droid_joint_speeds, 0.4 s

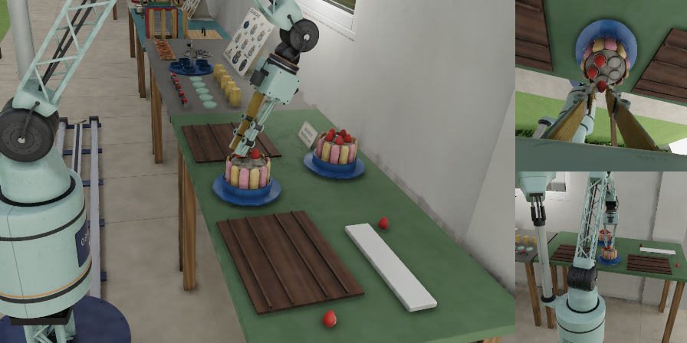R joints -8 27 109 -6 70 -8, 580 43 148, -42 -15 -90, 32 -95 1, 25. Torso joints 15. Base. Camera 478 -1209 743, 11 87 -47, 99 -9 7

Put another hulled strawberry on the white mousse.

[0.00, 0.02, 0.03, 0.00, -0.05, 0.00, 0.87, 0.000, 0.000, 0.000, 0.000]
